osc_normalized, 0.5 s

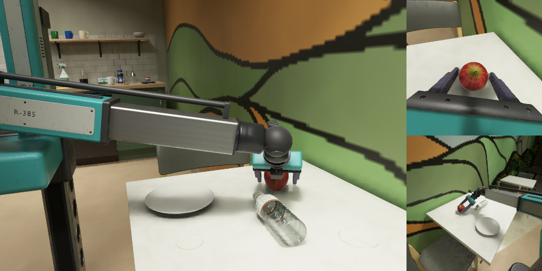R 68 849 759, -66 38 -64, 50 87 0, 95. Camera 883 392 1118, -94 26 -23, 27 96 -4

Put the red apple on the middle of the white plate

[-0.014, 0.012, -0.020, 0.000, 0.000, 0.000, -0.08]
